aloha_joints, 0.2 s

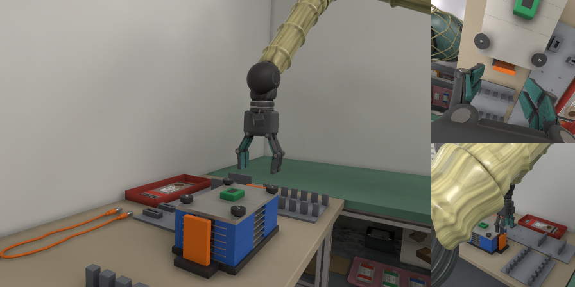R joints 123 25 29 110 -67 -41 -17, 689 -161 975, 0 1 -100, 97 -26 0, 80. Torso joints 772. Base. Camera 596 612 1130, 27 -96 -13, -96 -27 3
[2.154, 0.431, 0.511, 1.926, -1.171, -0.716, -0.292, 0.71, 0.772, 0.000, 0.000, 0.000]

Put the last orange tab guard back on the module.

[2.194, 0.450, 0.531, 1.934, -1.134, -0.764, -0.318, 0.71, 0.772, 0.000, 0.000, 0.000]
